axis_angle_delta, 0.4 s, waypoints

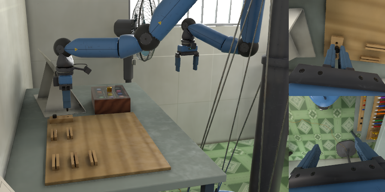R 390 -217 130, 0 0 -100, 54 84 0, 94. L 559 467 82, 0 0 -100, -74 68 0, 14. Base. Camera -396 1317 496, 54 -79 -29, -82 -57 1

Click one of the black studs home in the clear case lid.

right position: 0.0 0.0 0.0
left position: -0.1 -0.6 1.7; gripper: 0.0
base: 0.0 0.0 0.0
